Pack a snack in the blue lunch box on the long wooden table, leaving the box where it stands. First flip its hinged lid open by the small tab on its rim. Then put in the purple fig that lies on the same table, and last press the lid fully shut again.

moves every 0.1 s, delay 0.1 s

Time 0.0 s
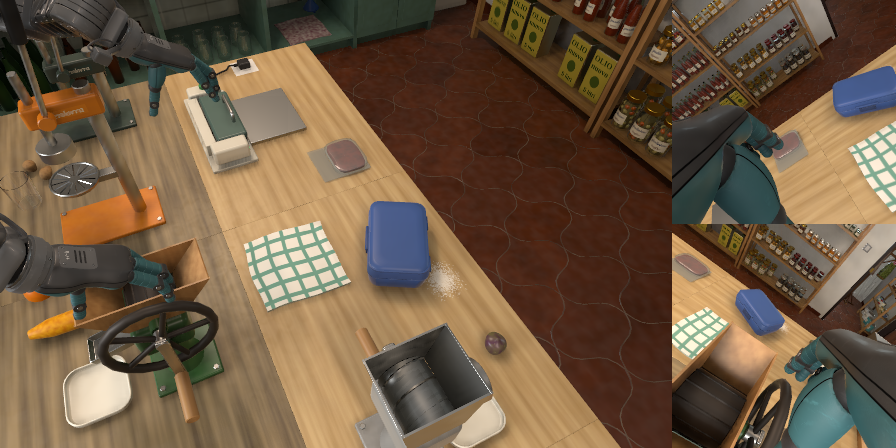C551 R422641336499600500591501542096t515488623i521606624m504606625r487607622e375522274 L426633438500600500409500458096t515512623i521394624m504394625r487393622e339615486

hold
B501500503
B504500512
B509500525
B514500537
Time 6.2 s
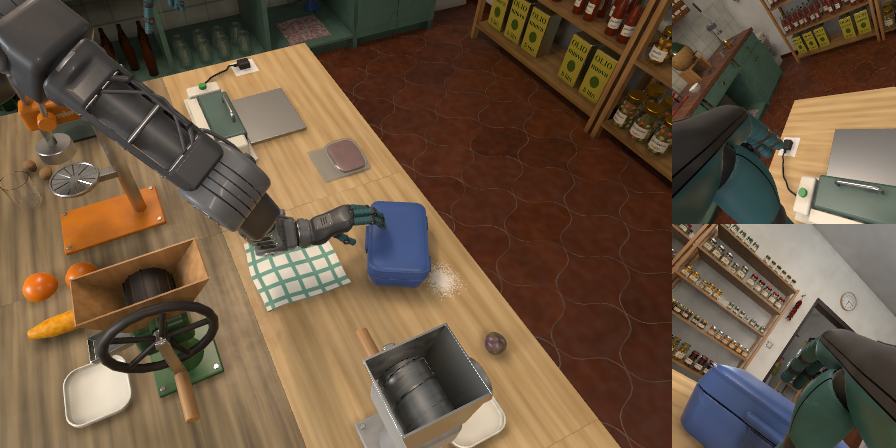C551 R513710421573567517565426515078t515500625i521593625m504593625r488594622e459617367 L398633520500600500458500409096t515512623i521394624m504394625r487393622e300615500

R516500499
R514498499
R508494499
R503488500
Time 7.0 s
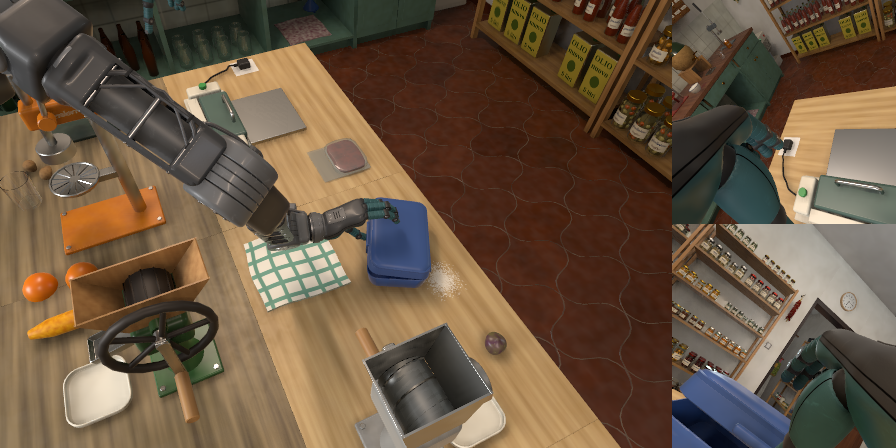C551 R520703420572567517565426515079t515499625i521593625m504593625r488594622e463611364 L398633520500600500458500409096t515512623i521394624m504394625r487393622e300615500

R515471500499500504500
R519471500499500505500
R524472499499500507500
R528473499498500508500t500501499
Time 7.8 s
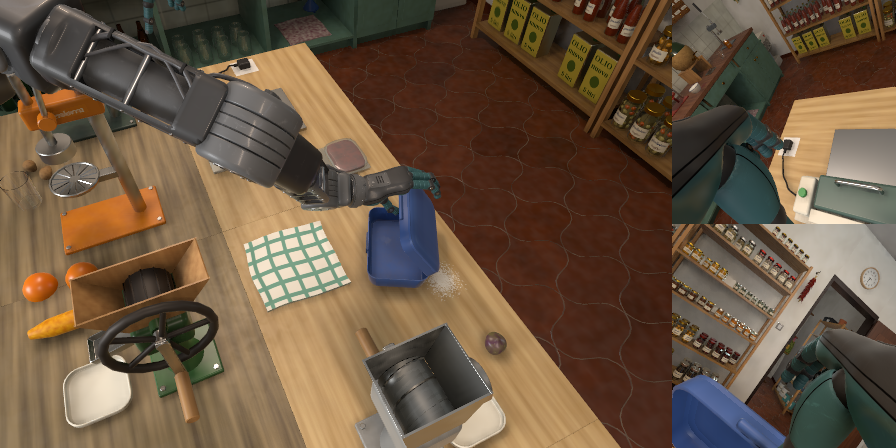C551 R540681420559580513578440518077t515501624i521593625m504593625r488594622e473585358 L398633520500600500458500409096t515512623i521394624m504394625r487393622e300615500

R534489498499500507500
R530489496498500506500
R519484488499502505500
R509481476500504504500t500499500i500501500m500501500
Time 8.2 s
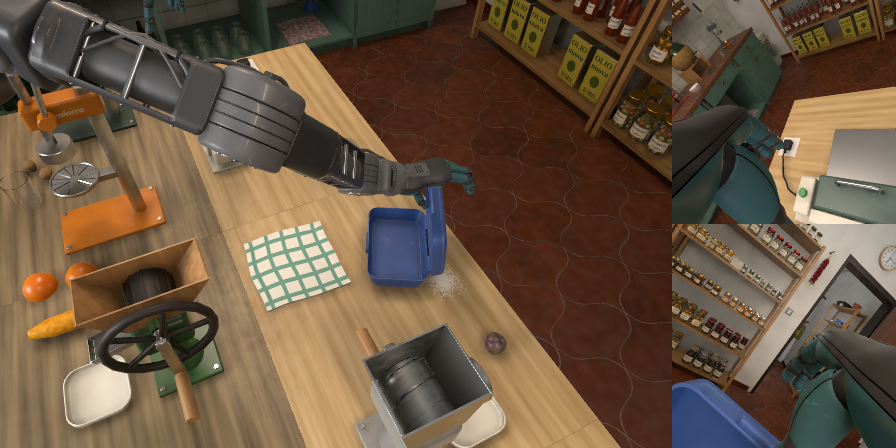C551 R554676419550586511584449519078t515500625i521593625m504593625r488594622e475581358 L398633520500600500458500409096t515512623i521394624m504394625r487393622e300615500

R509486463500506504500
R513492455500508505500i500501500r500501500
R515495452499508506500
R516495451499508505500t500499500i500501500m500501500
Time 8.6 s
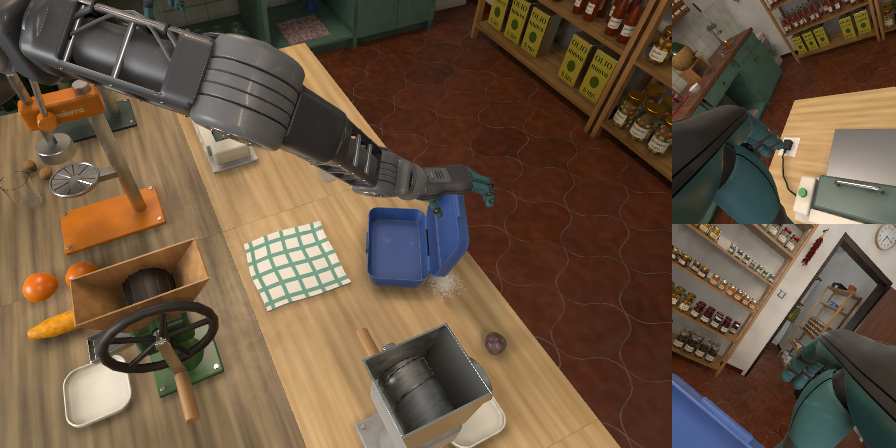C551 R559670404545589507588455512079t515500625i521594625m504594625r488594622e475570356 L398633520500600500458500409096t515512623i521394624m504394625r487393622e300615500

R516495450500508505500
R516495451500508505500i500501500r500501500
R516495450499509505500
R515495451499509505500t500499500i500501500m500501500r500501500
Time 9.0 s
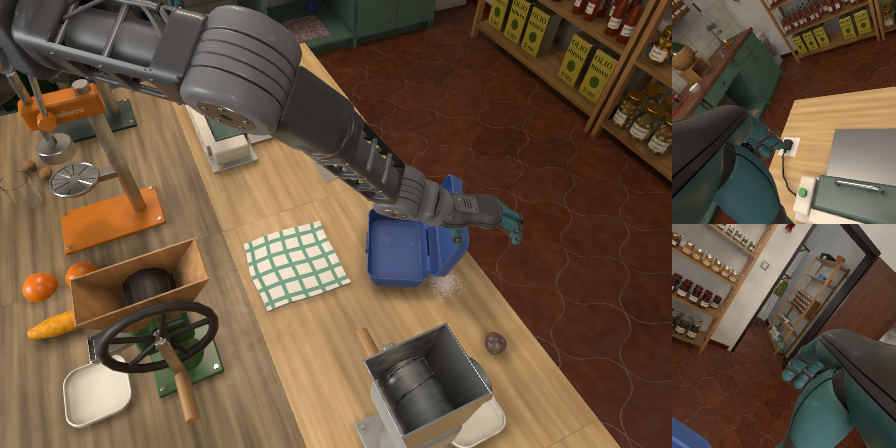C551 R566668382538592502592462501081t515499625i521595625m504595625r488595622e475563354 L398633520500600500458500409096t515512623i521394624m504394625r487393622e300615500

R515495453500508505500
R514496457500507505500
R510497468500506503500
R506498479499504502500
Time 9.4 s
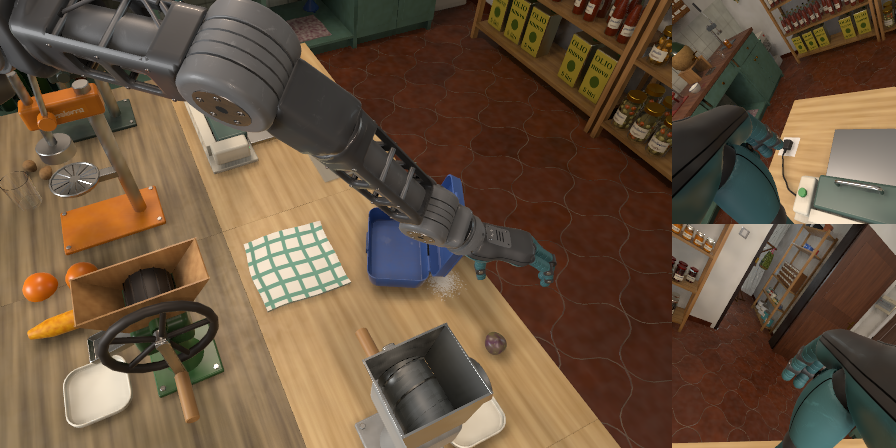C551 R573666362531595498595469490083t515498625i521596625m504596625r488596622e475562354 L398633520500600500458500409096t515512623i521394624m504394625r487393622e300615500

R502499489
hold
R500500500
hold
